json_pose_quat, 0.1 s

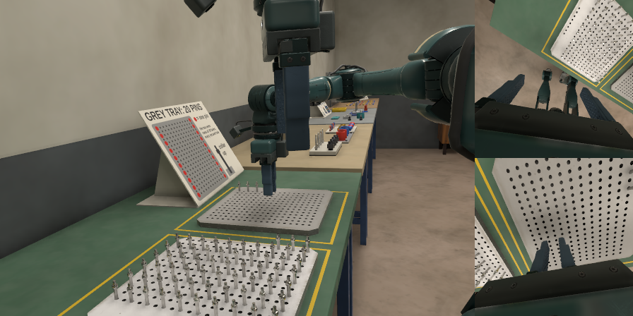R 406 -325 74, 0 -1 -100, -32 -95 0, 20. L 397 126 269, 0 0 -100, 0 -100 0, 110. Base. Camera 436 520 319, 5 -98 -19, -100 -4 -7
{"right": {"position": [0.406, -0.325, 0.074], "rotation": [0.003, 0.987, -0.162, 0.001], "gripper": 0.020}, "left": {"position": [0.397, 0.126, 0.269], "rotation": [0.000, 1.000, 0.001, 0.000], "gripper": 0.110}, "base": [0.000, 0.000, 0.000]}

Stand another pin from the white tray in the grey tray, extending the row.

{"right": {"position": [0.405, -0.270, 0.073], "rotation": [0.001, 0.987, -0.162, 0.000]}, "left": {"position": [0.397, 0.126, 0.268]}}
